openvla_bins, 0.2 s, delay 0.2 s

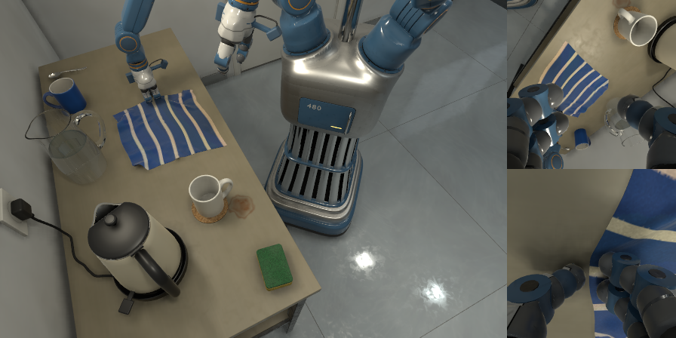R -359 -263 1109, 4 56 83, 46 72 -51, 10, tips 0 -17 116, 15 16 118, -15 16 118. L -51 -241 690, -26 63 74, -30 67 -68, 46, tips 0 35 116, 16 -34 117, -15 -33 118. Camera 1584, -4 -56 -83

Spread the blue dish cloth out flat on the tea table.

127 126 130 128 128 128 24 128 128 128 129 129 128 128 128 128 128 128 128 128 128 128 101 128 128 128 128 128 128 128 128 128
